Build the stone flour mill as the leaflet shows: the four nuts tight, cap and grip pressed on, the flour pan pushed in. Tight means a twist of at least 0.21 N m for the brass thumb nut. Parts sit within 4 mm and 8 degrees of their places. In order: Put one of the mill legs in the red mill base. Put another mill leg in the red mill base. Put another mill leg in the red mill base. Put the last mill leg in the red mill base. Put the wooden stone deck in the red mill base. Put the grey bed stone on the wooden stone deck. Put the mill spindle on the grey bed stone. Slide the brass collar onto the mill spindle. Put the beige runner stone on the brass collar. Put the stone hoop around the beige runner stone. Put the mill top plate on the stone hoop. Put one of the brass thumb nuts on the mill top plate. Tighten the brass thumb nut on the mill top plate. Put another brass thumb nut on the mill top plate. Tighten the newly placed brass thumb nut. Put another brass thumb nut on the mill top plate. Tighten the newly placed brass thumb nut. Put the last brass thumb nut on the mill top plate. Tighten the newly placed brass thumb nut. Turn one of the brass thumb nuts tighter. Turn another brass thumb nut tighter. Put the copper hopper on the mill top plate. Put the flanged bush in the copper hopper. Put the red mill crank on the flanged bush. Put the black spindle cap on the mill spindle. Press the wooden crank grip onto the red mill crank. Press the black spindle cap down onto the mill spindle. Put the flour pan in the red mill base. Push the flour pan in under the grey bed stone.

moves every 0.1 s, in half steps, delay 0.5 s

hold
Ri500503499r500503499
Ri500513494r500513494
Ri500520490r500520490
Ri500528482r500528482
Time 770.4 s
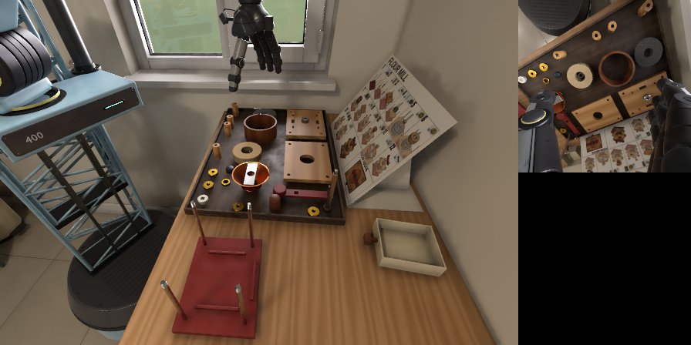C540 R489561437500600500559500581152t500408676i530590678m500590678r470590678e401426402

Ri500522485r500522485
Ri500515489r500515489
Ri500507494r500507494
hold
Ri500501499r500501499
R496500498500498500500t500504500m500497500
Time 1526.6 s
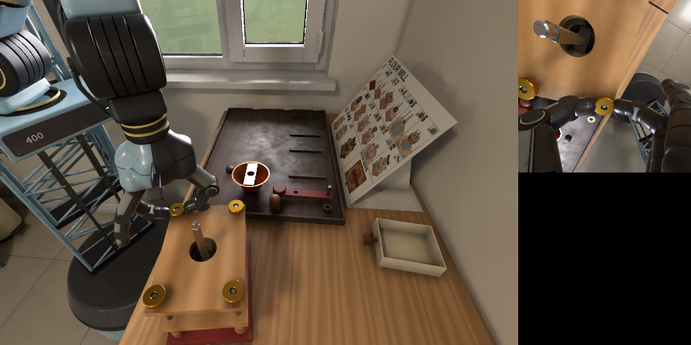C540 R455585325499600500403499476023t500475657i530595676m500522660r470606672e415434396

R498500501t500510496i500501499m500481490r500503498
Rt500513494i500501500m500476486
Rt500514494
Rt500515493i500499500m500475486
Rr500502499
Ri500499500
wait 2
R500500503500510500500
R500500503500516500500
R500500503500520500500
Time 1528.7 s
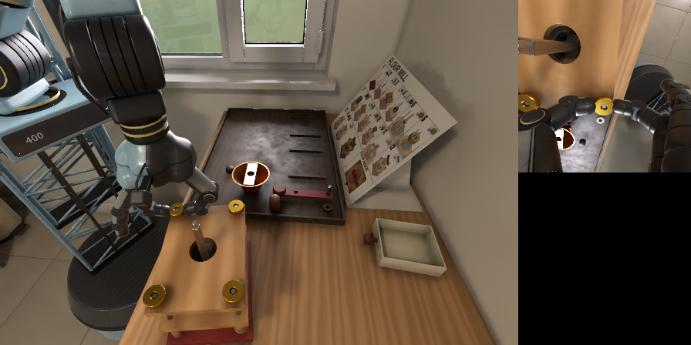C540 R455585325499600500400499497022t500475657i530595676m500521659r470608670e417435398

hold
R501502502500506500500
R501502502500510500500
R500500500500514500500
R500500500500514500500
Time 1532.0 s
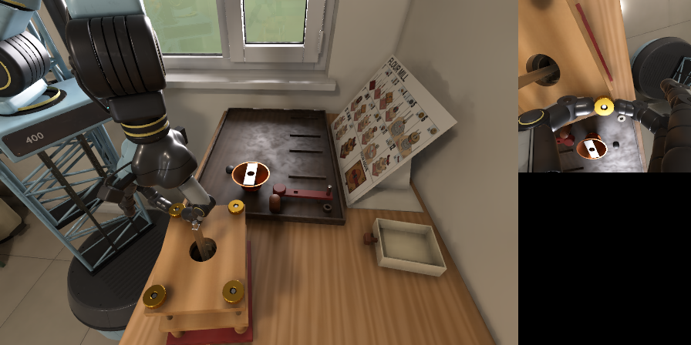C540 R455585325499600500409499542026t500473657i530595676m500523660r470608670e421439404

Ri500511491r500505496
Ri500508494r500506495
hold
Ri500503498
R498498501500492500500r500502498
R498496501500482500500r500502498
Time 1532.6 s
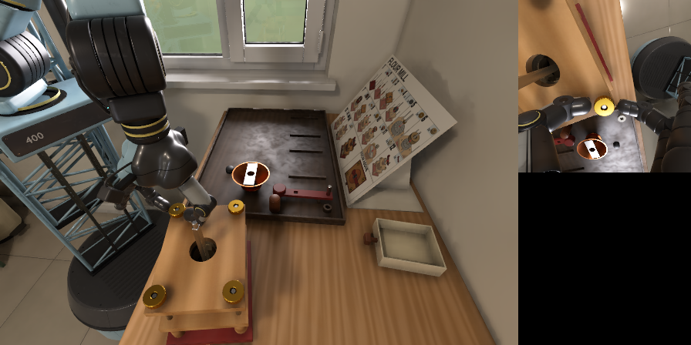C540 R455585325499600499409499542037t500469657i530616664m500529660r470618663e421439404

R500492500500472500500
R502488499500464500500i500501499r500503497
R502482499500460500500
R500478500500460500500
R500476500502460499500i500502498
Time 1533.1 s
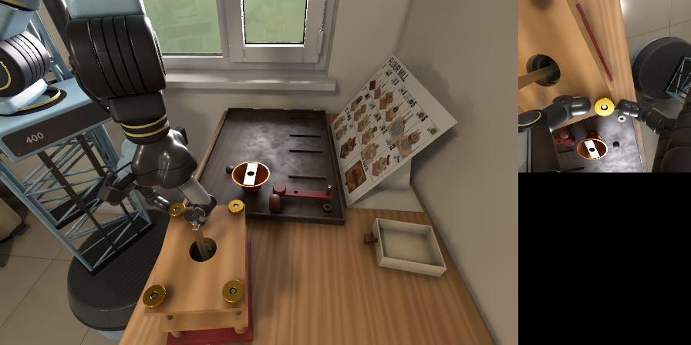C540 R455585325499600499408499540038t500468658i530625657m500529660r470623659e421438404

R500476500500460500500
R500476500500460500500
R500474503500460500500
R501472502501460502500
R504470502501460502500
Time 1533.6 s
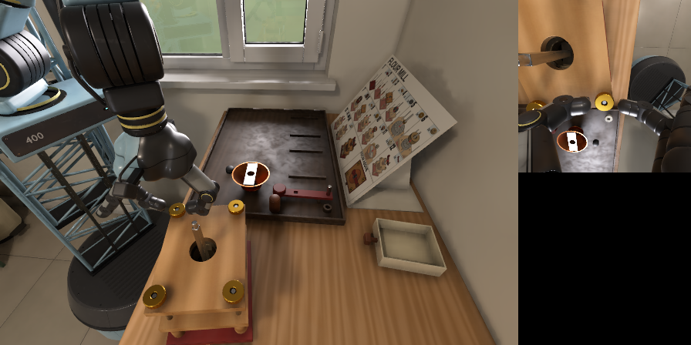C540 R455582325499600499401499510038t500468658i530623659m500529660r470622659e416434402

R508472504500460500500
R507474505500460500500
R507474505500460500500
R509472508500460500500
R510474510500460500500
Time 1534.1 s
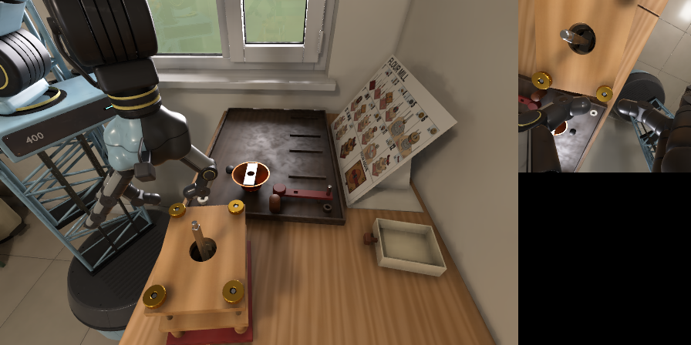C540 R455575325500600499403499474038t500468658i530623659m500529660r470622659e408430399

R512476511500460500500
R515478509500460500500
R518480509500460500500
R519484510502460499500
R516488510503460500500
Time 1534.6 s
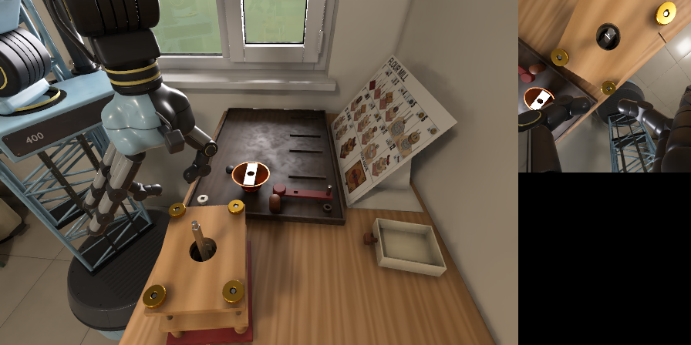C540 R457568326500600499419499441038t500468658i530623659m500529660r470622659e401426398

R518492509501460502500
R520496509500460500500
R519498508500460500500
R518498506500460500500
R520500502500460500500
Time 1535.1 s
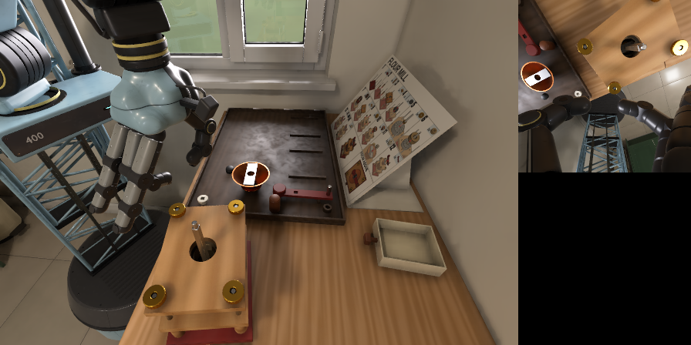C540 R461563329500600499446499416038t500468658i530623659m500529660r470622659e397424397

R524500501500460500500
R523500499502460499500
R522500498502460499500e511506494
R519500495500460500500
R519500495500460500500
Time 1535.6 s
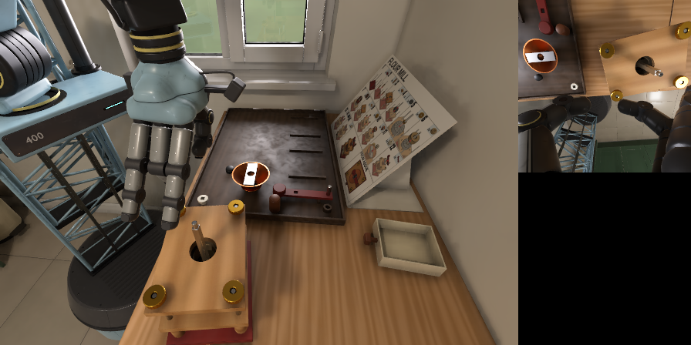C540 R466561331500600499479499402038t500468658i530623659m500529660r470622659e396424395

R518500493500460500500
R516500492499460498500
R518500493499460498500
R517502496500462500500
R518500493500462500500
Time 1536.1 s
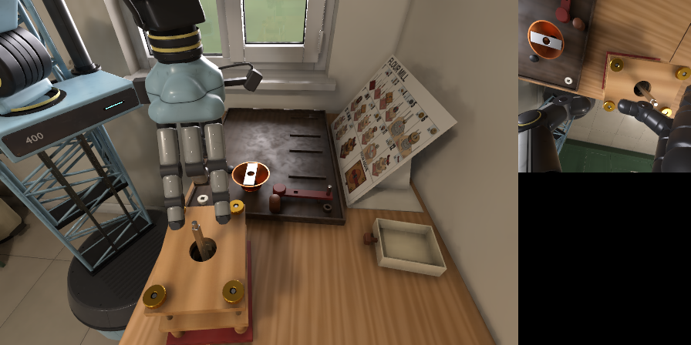C540 R471562331500600500516500401038t500468658i530623659m500529660r470622659e399425393

R518500493502460499500
R515500493502460499500
R512502493500460500500
R512500493500460500500
R511500494500460500500
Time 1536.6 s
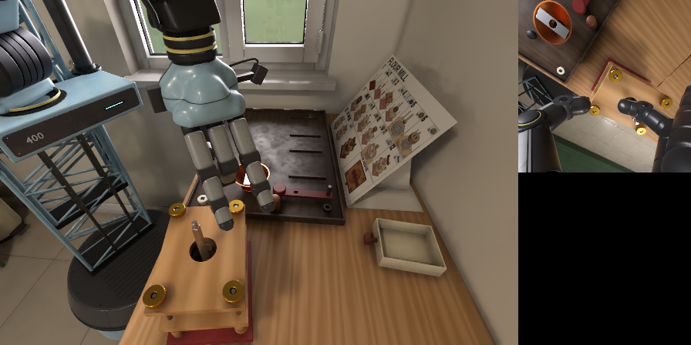C540 R476562330500600499550499413038t500468658i530623659m500529660r470622659e401426389

R509500492500460500500
R509500495500460500500
R507500497500460500500
R506500498500460500500
R503504497500460500500
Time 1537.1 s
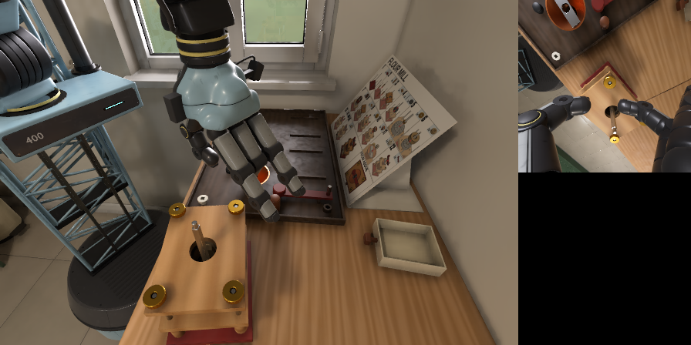C540 R480562328501600500577500437038t500468658i530623659m500529660r470622659e402428385

R503508500500460500500
R500512500500460500500
R500512500502460499500
R499516498502460499500
R499516498500460500500
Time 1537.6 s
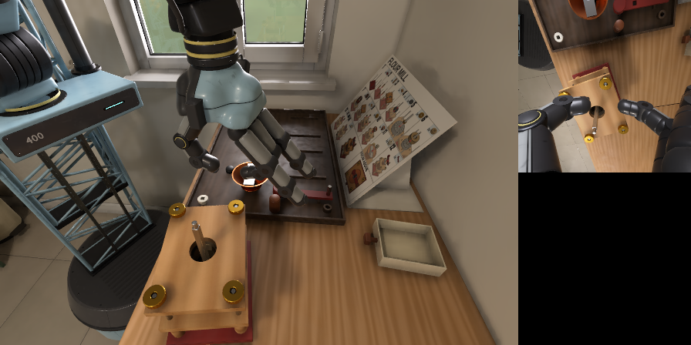C540 R482562327500600500595500469038t500468658i530623659m500529660r470622659e402429381

R500516500500460500500
R500512500500462500500
R499510498500468500500
R499506498499478498500
R500502500499488498500
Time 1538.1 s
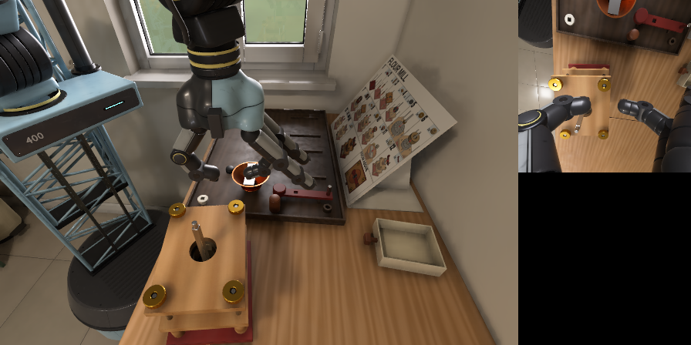C540 R482565327500600501600500505038t500468658i530623659m500529660r470622659e402429377

R500500500500496500500
hold
hold
R498502501500500500500
R498506501500498500500
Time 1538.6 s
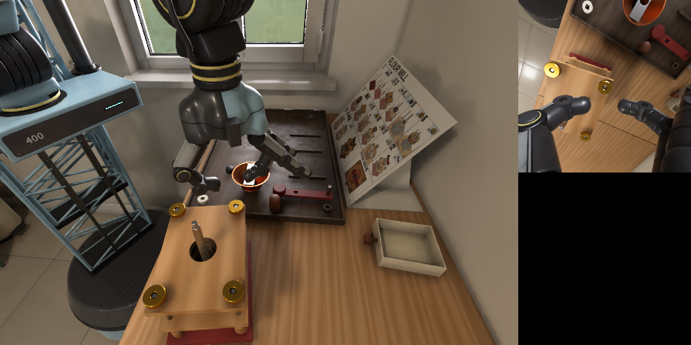C540 R482568326500600501594500535038t500468658i530623659m500529660r470622659e402430374

R499512498500494500500
R499516498500492500500
R498522501500490500500
R500528503499488498500e514508499
R500530503499486498500
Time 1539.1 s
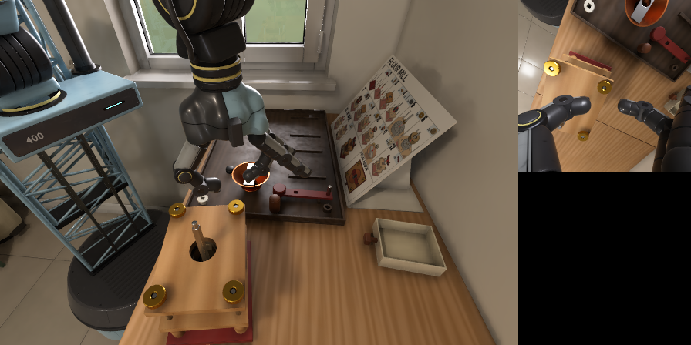C540 R482568327500600501593500537038t500468658i530623659m500529660r470622659e402430374

R501530504500486500500
R498528501500488500500
R499524498500490500500
R500516500
R500510500500496500500
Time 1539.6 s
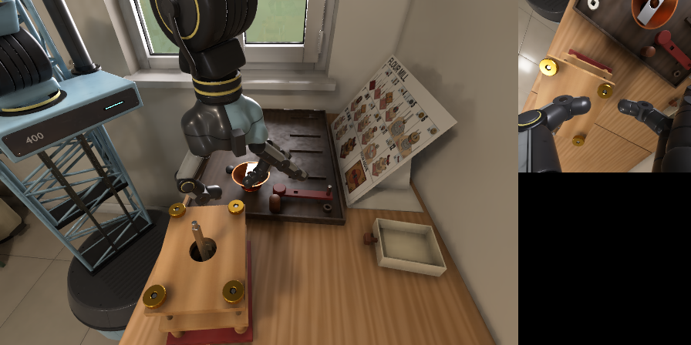C540 R482573327500600501590499543038t500468658i530623659m500529660r470622659e404432373

hold
hold
hold
hold
R500502497497500500500
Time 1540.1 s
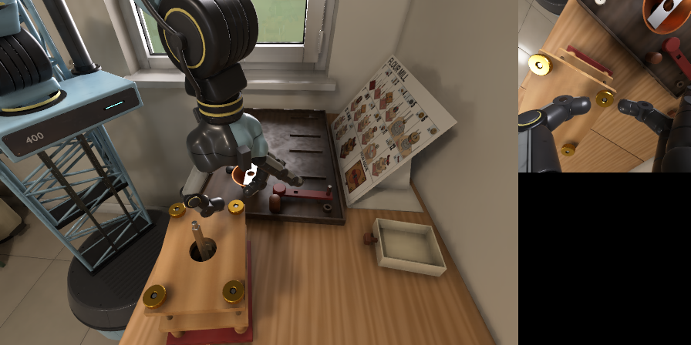C540 R482580327500600500585500552038t500468658i530623659m500529660r470622659e407434371

R500504497
R502506499
R502508499
R502510499
R501510502
R501508502
